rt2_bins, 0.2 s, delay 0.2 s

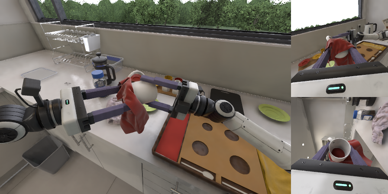R 481 -12 237, 33 94 13, -3 15 -99, 78. L 437 40 245, 46 -88 -13, -89 -46 -4, 78. Base. Head -3 39. Camera 156 -5 468, 78 -4 -63, -5 -100 0

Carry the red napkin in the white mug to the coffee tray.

0 128 128 128 128 128 128 117 129 127 128 128 128 128 104 128 128 128 128 128
